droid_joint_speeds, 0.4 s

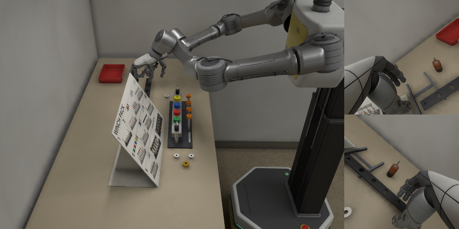R joints 39 52 -49 97 39 -57 43, 716 -300 86, 1 1 -100, 99 15 1, 44, tips 14 21 134, 26 81 136, 7 81 135, -11 44 71. L joints 78 19 -76 77 44 -74 79, 759 -75 190, -1 0 -100, -100 1 1, 43, tips 14 -21 134, 26 -81 135, 6 -81 135, -11 -43 71. Torso joints 773. Base. Camera 583 1278 988, 2 -80 -59, -100 -3 0

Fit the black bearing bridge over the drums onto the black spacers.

[0.06, -0.12, 0.00, -0.51, 0.02, 0.14, -0.06, 0.58, 0.000, 0.000, 0.000, 0.000, 0.000, 0.000, 0.000, 0.000, 0.000, 0.000, 0.000, 0.000, -0.22, -0.25, -0.21, -0.46, -0.21, 0.36, 0.06, 0.58, 0.000, 0.000, 0.000, 0.000, 0.000, 0.000, 0.000, 0.000, 0.000, 0.000, 0.000, 0.000, 0.000, 0.000, 0.000, 0.000]
